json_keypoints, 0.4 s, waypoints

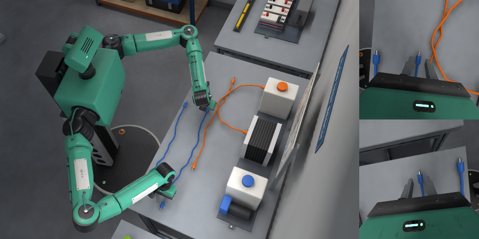R 474 -418 55, -8 -38 -92, -98 20 0, 32. L 592 154 56, 9 38 -92, 98 -22 0, 32. Base. Camera 748 -791 1564, -17 48 -86, 97 22 -7
{"right": {"points": [483.3, -371.9, 165.6, 499.8, -422.9, 55.1, 448.5, -412.3, 54.9]}, "left": {"points": [581.3, 108.0, 166.9, 617.6, 148.0, 56.5, 566.5, 159.6, 56.4]}, "base": [0.0, 0.0, 0.000]}

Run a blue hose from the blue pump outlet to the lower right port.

{"right": {"points": [478.3, -373.5, 124.8, 494.8, -424.5, 14.3, 443.5, -413.9, 14.1]}, "left": {"points": [582.1, 109.4, 123.8, 616.9, 149.6, 13.0, 565.6, 160.6, 13.3]}, "base": [0.1, 0.0, 0.000]}
